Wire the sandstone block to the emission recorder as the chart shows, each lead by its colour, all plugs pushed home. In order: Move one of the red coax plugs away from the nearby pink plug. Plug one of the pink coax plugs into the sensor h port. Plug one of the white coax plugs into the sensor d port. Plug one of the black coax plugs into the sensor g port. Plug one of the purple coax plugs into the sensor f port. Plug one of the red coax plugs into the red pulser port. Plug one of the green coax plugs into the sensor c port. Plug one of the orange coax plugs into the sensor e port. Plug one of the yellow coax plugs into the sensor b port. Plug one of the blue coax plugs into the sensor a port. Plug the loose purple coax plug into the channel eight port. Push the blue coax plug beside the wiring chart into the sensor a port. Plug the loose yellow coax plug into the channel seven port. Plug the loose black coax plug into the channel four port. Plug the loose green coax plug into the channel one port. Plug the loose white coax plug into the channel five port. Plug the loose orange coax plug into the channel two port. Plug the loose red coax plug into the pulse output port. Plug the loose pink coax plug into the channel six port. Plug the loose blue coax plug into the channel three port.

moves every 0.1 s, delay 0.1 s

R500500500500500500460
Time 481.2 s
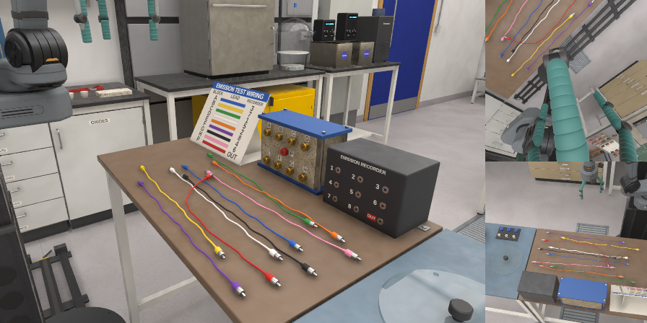C522 R440511431500600500557500418128e390447459

R500499500500500500460
R500498500500500500460
R500499500500500500460
R500500500500500500460
R500500500500500500460
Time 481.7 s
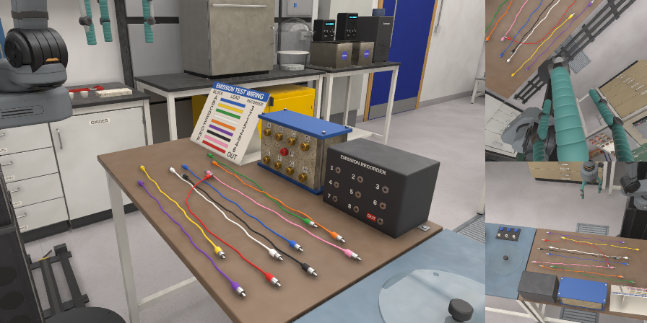C522 R440511431500600500557500418100e390447459

R500500500500500500460
R500500500500500500460
R500500500500500500460 B500498500
R500500500500500500460 B500489500
R500500499500500500465 B500475500
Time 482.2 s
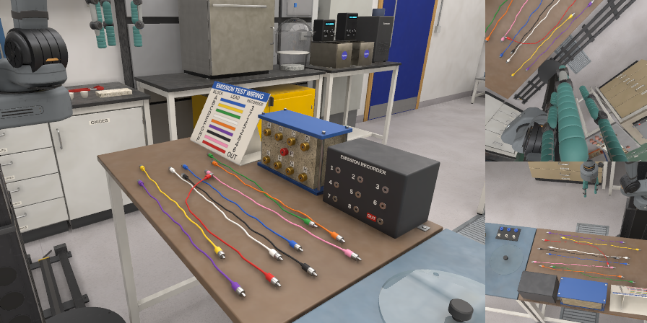C522 R441511430500600500557500418054e390447458

B500464500
B500463500
B500474500
hold
hold
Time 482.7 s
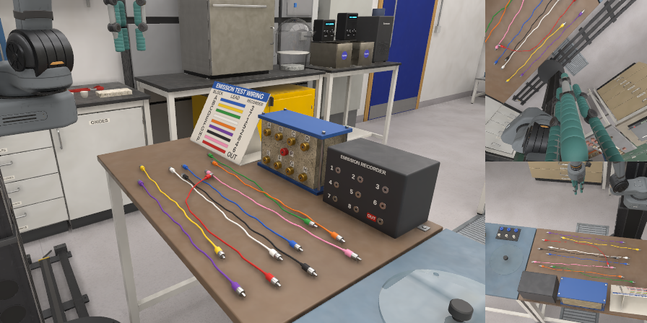C522 R450512416500600501557501418029e399447445

hold
hold
hold
hold
hold
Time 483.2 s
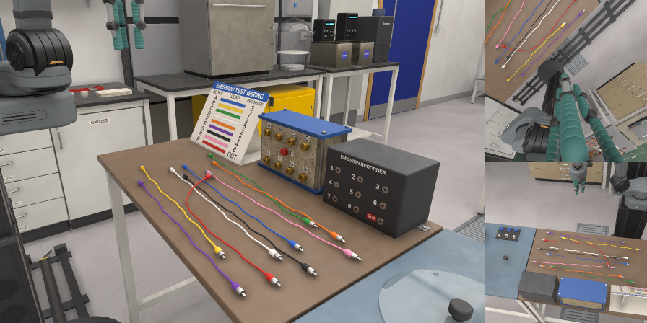C522 R449511417500600500557500418029e398447446

hold
hold
hold
hold
R500499499500502500500
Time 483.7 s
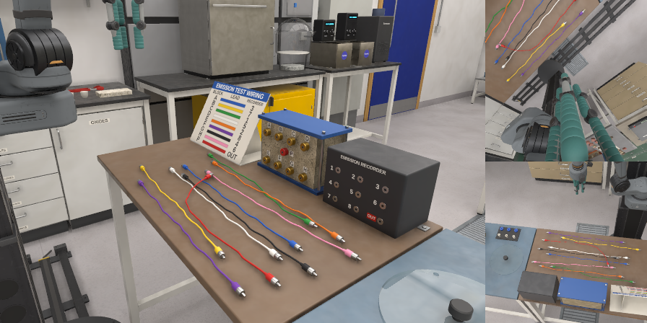C522 R449511418500600500557500418029e398447446

R499497497499505499500
R499496494498509498500
R499496494498514498500
R504502499500516498500
R515514512504512499500e511501506
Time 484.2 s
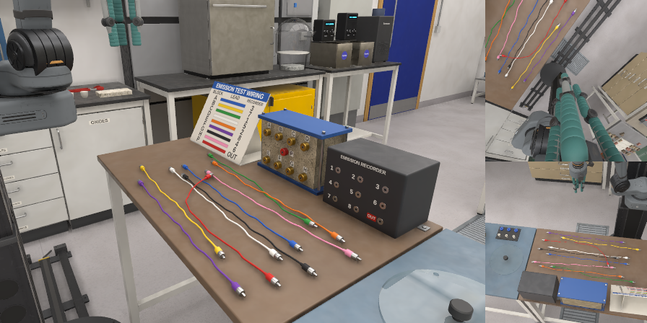C522 R449510416503600498540497408029e398447447

R525527528509506500500e522502508
R530536541513503501500e529503509
R530540549516503502500e532504509
R528541554517504501500e532505511
R526541559518507501500e531506513
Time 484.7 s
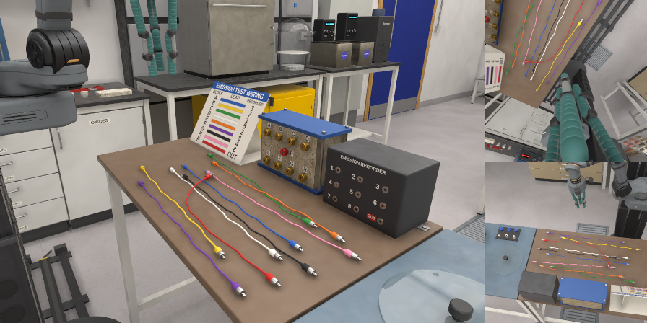C522 R464529438501597523531521407029e413449452

R524541564518510502500e530508515
R521541567518512503500e529509517
R517541564518514502500e527511514
R513542553519513500500e526515504
R510542539520512497500e525522491
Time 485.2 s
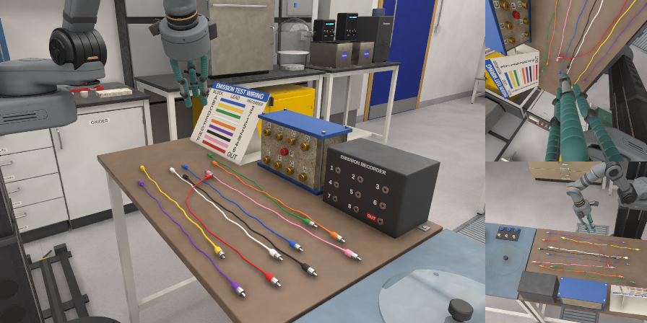C522 R474551471504584554510553416029e430456457

R509543529518513495500e522526484
R507543522515515495500e518529481
R503543519512516496500e513531481
R497542515509517498500e506532483
R492541512506517500500
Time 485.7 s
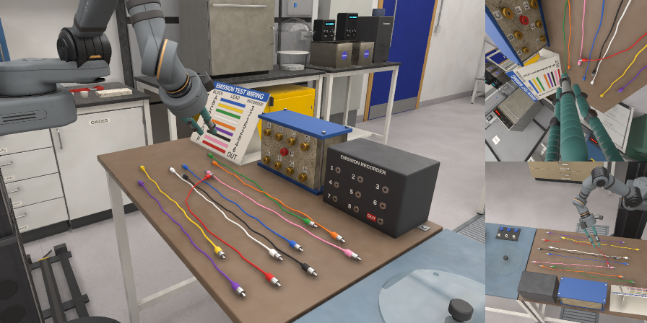C522 R476577484528564571491575435029e439472448

R488538511504516502500
R485536511503514504500
R484532510502512505500
R483528510501509505500
R484522509500507505500
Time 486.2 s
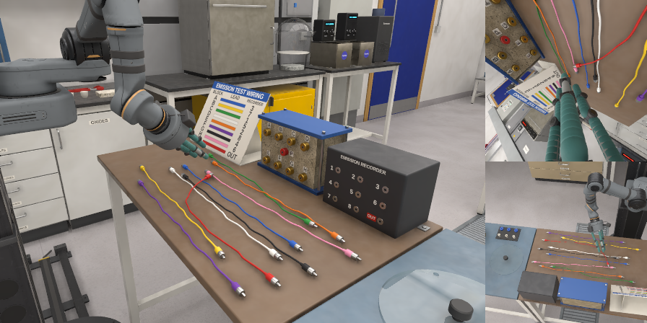C522 R468593489539563567473578443029e438488441

R486517508500506504500
R490511506500504503500
R494506503
hold
R500501500500500501500
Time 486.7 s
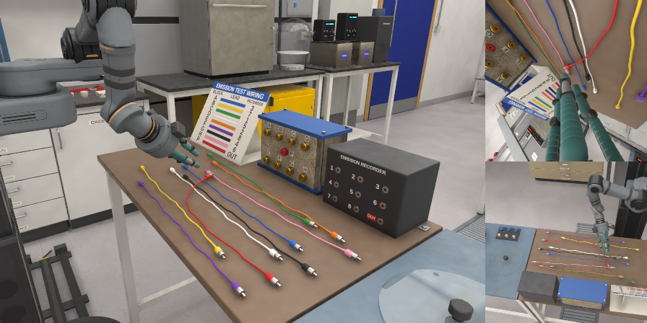C522 R464598491541564565466577446029e436492440

hold
hold
R502502503500500500505
R504506507
R509513514
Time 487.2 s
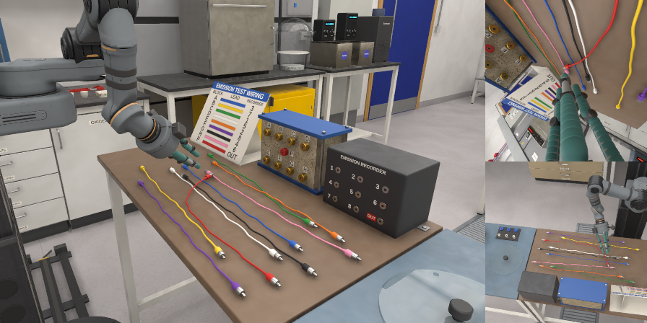C522 R465600493541564565466577446034e437493441

R513518520500501500500
R516521523499502500497
R516522521
R512521515
R506519508
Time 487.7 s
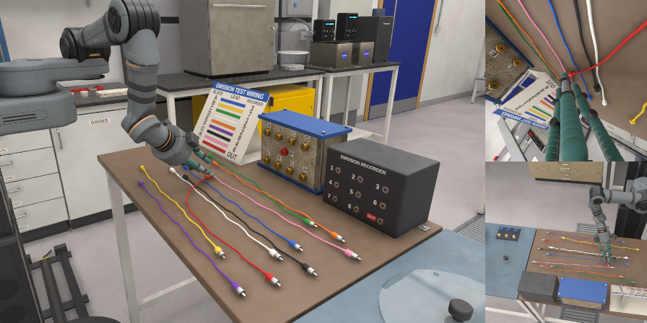C522 R472611503541564564465576446031e445504452

R503514503
R501509501500500499470
R500505500
R500503499500501500500
hold
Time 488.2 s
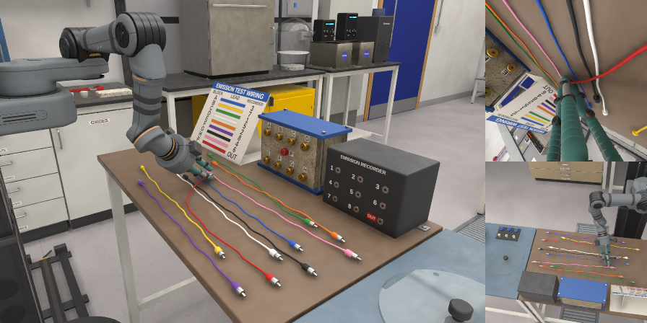C522 R472615504542564564465577446017e446510452

hold
hold
hold
hold
hold
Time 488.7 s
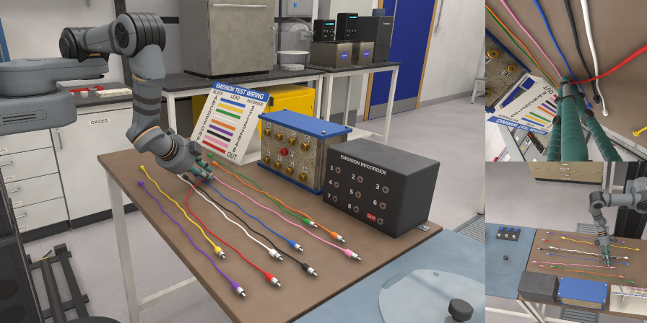C522 R472615504542564564465577446016e446509452

hold
hold
hold
hold
hold
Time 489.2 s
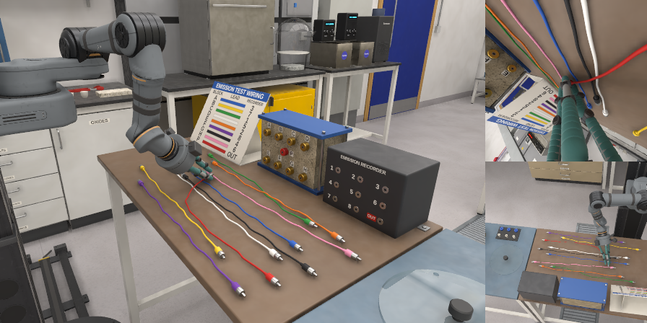C522 R472615504542564564465577446016e446509452

R499497500
R498492499
R496484498500497500500
R492479498500493500500
R487480496500487500500
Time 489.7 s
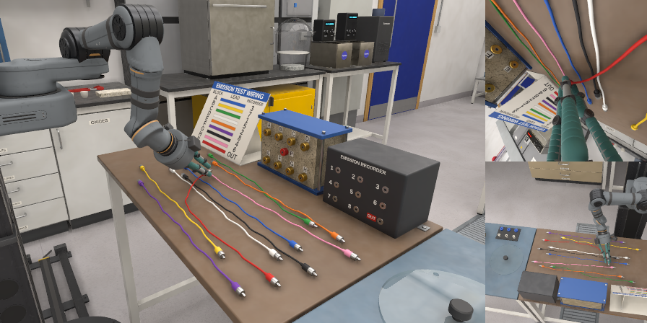C522 R471609503539565565467576444016e445503452

R481484494501480500500
R476489492501476501500
R473494491501475501500
R473498491500474500500e515500485
R472501492500474500500
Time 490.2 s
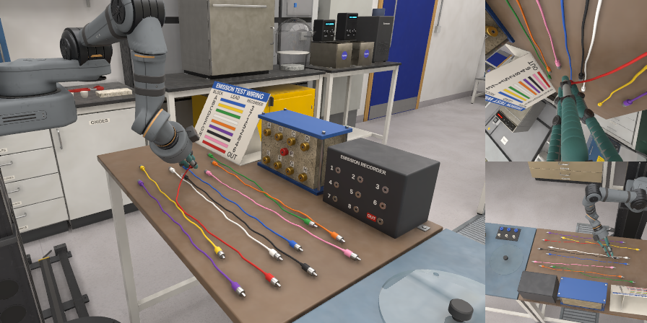C522 R458604499510564576493577436016e450497444

R472504491500474501500
R473507491500475501500
R479514492500478500500
R485519494500482500500
R492520498500489501500
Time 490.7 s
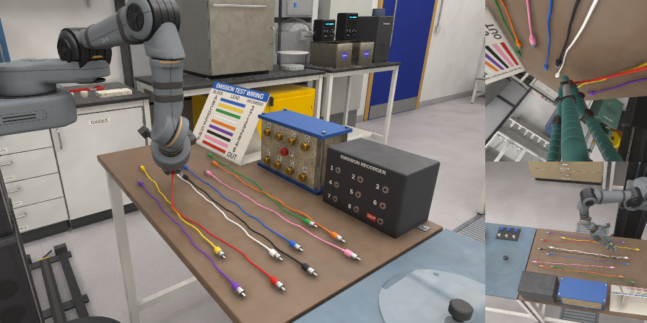C522 R446610495476564573520577440016e458503444

R498519499499496500500
R501514500
R501508500499500499515
R500502500500500500512
R501498500
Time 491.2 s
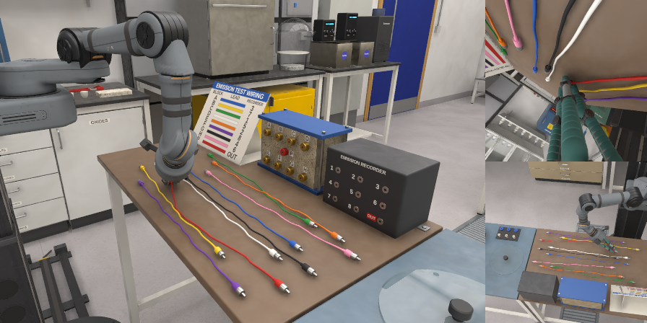C522 R446615495475564572521577439021e460509444

R502495498
R502492496
R502486493
R502483492
R502488494
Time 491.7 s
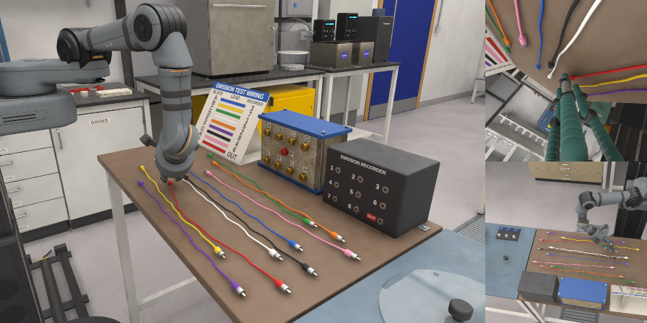C522 R447610492475564572521577439028e458504443

R501496498500500500500
hold
R500500501
R500499500
R503493501500499500500
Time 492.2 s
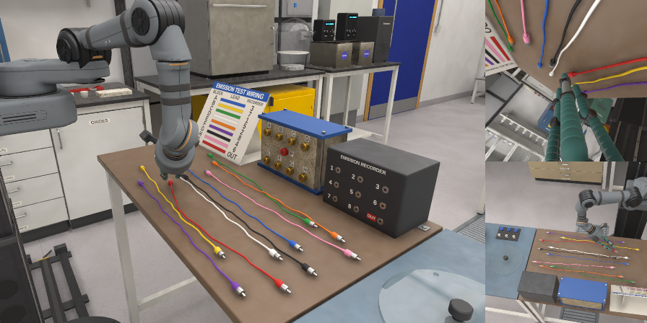C522 R447608492475564572521577439028e458503443

R509487504500498500500
R526487512500494500500
R542492518500489500500
R553497522500486500500
R556502522501486500500
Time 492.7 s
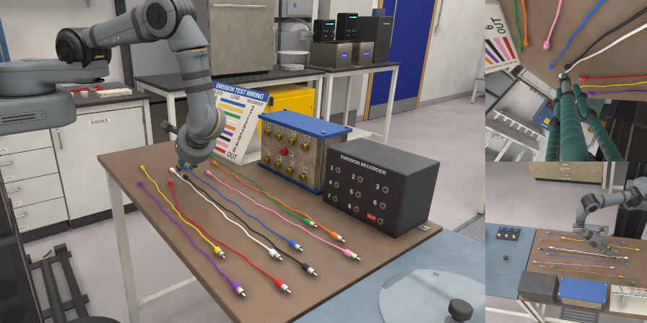C522 R463603498465565567530576442028e466502457

R549507519501487500500
R537510515500490500500
R520512512500495499500
R507512508
R501508503501500499500
